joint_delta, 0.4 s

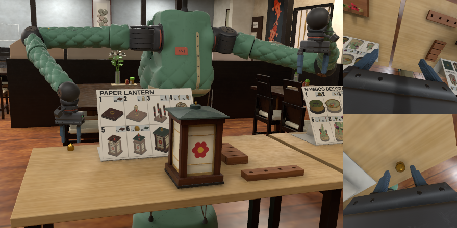R joints 88 105 -118 126 -108 66 -135, 391 -616 45, 0 1 -100, -34 -94 -1, 55. L joints 64 56 -46 114 85 -115 52, 687 344 367, 0 0 -100, 0 -100 0, 110. Torso joints 693. Base. Camera 1858 -632 473, -93 30 -21, 30 95 3

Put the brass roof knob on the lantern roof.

R480479481486477467514500 B500500500
